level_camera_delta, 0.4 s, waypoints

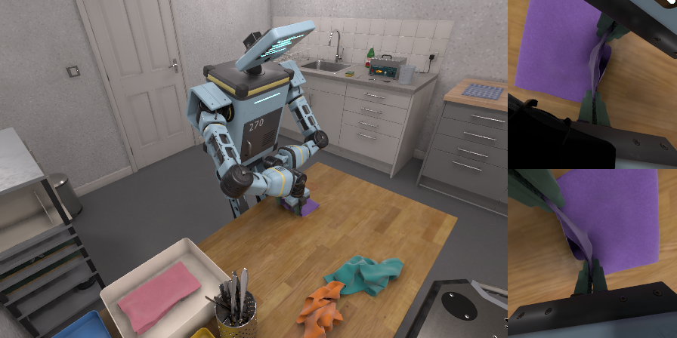R 172 888 987, 10 99 7, 81 -12 57, 4. L 90 879 1060, 15 98 -10, -68 3 -73, 3. Base. Camera 1651, -2 54 84, 100 4 0

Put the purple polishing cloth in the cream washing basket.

R538363516499482514499 L539371519505505507498 B500500500
